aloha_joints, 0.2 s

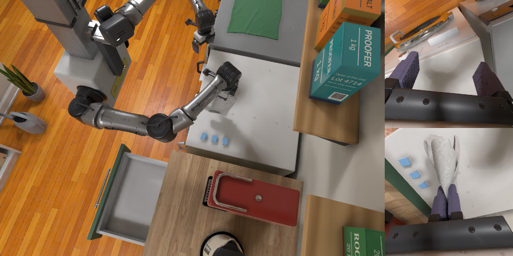R joints 101 8 -81 63 95 -105 69, 607 -14 1057, 0 0 -100, 22 98 0, 4. L joints 119 60 -113 118 104 -86 19, 445 298 972, 0 0 -100, 57 82 0, 94. Torso joints 369. Base. Camera 598 -535 2036, -8 32 -94, 97 24 0
[2.083, 1.047, -1.972, 2.053, 1.816, -1.502, 0.334, 1.00, 1.765, 0.144, -1.405, 1.097, 1.661, -1.830, 1.202, 0.04, 0.369, 0.000, 0.000, 0.000]

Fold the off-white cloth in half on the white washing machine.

[2.083, 1.047, -1.972, 2.053, 1.816, -1.501, 0.335, 1.00, 1.766, 0.144, -1.405, 1.097, 1.662, -1.830, 1.200, 0.00, 0.369, 0.000, 0.000, 0.000]
